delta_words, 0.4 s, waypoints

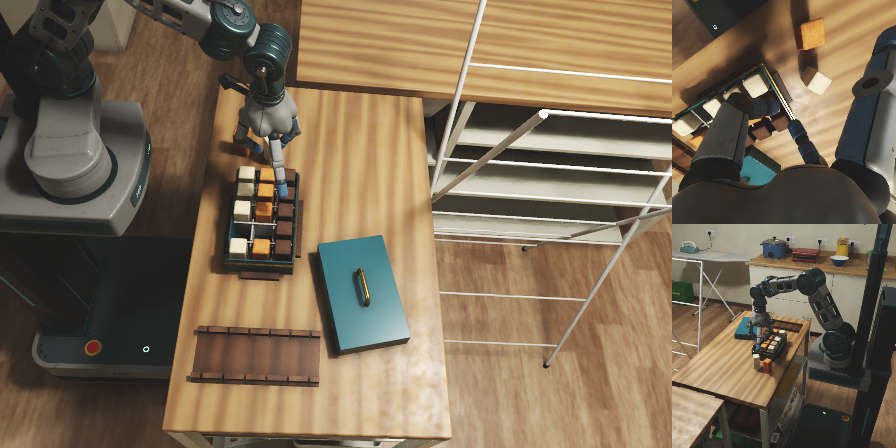R -56 868 669, -2 100 5, 96 0 28, 23, tips 0 -21 158, 124 0 138, 0 21 158, -124 0 138. Base. Camera 1011, 9 87 49, 100 -10 0

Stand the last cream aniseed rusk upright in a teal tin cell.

R right 2 down 14 away 64 tipaway 3 ccw 14 tipleft 1 close 1t500500500i500500501m500500500r499500500 B500500500
